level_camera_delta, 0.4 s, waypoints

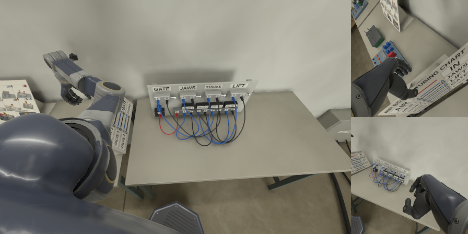R 584 240 10, -39 90 21, -7 -26 96, 10, tips 18 30 106, 17 65 108, 7 44 74, -10 40 66, -21 39 59. L -499 530 542, 37 93 2, 93 -37 -6, 53, tips 15 -13 124, 21 -81 125, 4 -81 125, -12 -82 122, -28 -84 109. Base. Head 28 52. Camera 1674, 0 79 61, 100 0 0

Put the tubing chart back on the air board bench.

R500500500500500500499t500500500i500499500m500500500r500500500l500500499 L537549504500499500501t500500500i500500500m500501500r500500500l501501500 B500500500
